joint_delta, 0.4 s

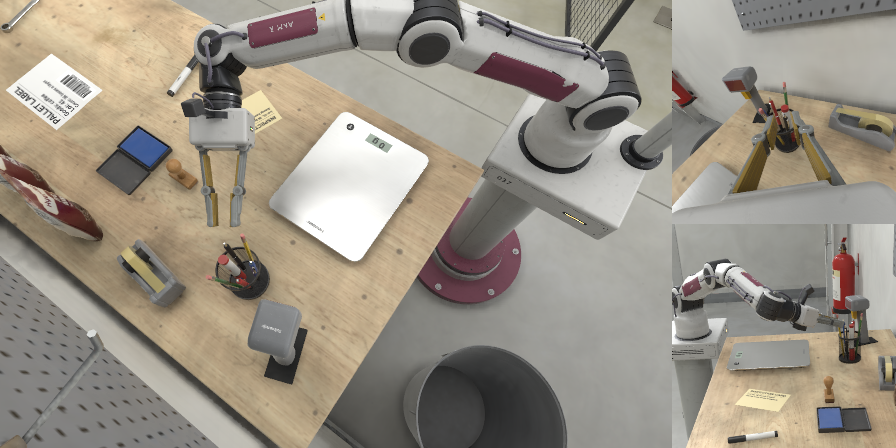R joints 55 59 44 -114 -83 78, 628 -428 167, 76 50 -42, 56 -83 0, 26. Camera 720 -99 794, -28 -24 -93, -57 82 -4

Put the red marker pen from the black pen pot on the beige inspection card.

R470512501506535499500
